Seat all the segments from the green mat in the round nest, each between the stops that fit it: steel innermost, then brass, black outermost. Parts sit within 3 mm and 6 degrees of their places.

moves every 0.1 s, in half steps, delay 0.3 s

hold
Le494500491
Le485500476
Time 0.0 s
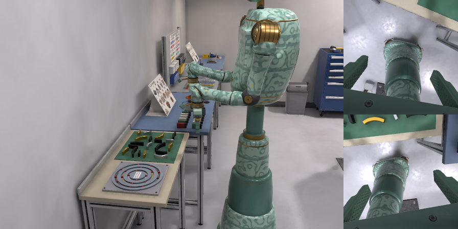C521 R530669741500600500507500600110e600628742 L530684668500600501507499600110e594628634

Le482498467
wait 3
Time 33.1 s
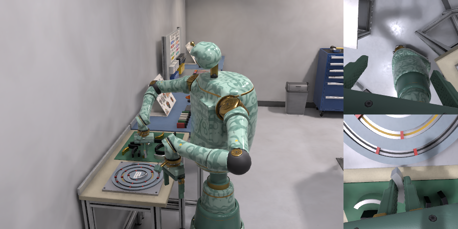C521 R451728673500600500400500509013e468643737 L495703546499600500450500586110e553646503

R457496417498552502500
R465498432498550502500e475498425
R474508453498540502500e485500445
R484518472500528500500e493510463
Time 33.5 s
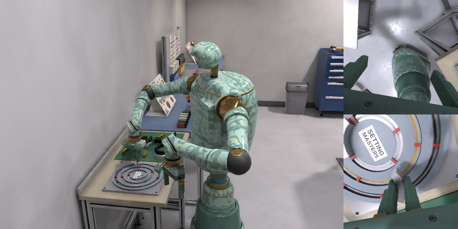C521 R442728656501600500409501542013e461645723 L495703546499600500450500586110e553646503

R492530487500514500500
R498536496
R500524502
hold
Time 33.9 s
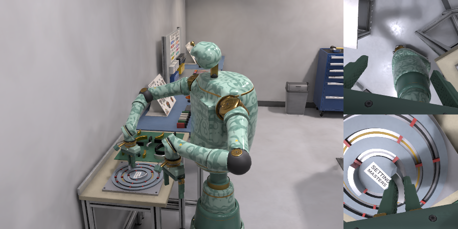C521 R437730646500600500423500564013e458645710 L495703546499600500450499586110e554645503

hold
hold
R494502501
R490506501502498500500
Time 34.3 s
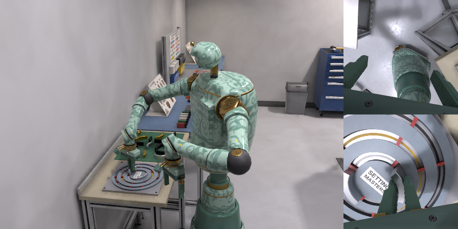C521 R437735646500600500424500564013e458649709 L495703546499600500450499586110e554646503

R494510501
R498510500
R500512500
R502510502
R502506502
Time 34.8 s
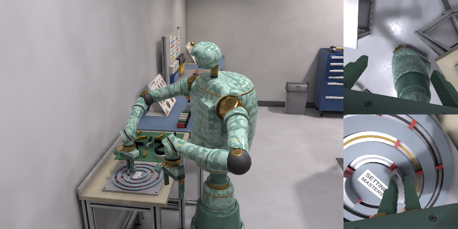C521 R436736646500600501423500564013e458650707 L495703546499600500450499586110e554646502

hold
hold
R500500500500500498512
hold
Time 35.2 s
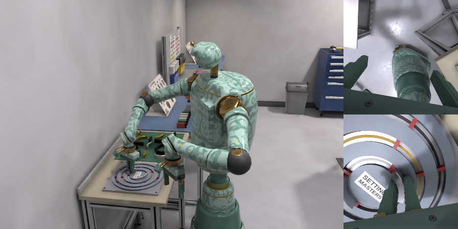C521 R436738647500600501423500564013e458651707 L495703546499600500450499586110e554646503

R500500500500500500500
hold
R500496500
R502478500
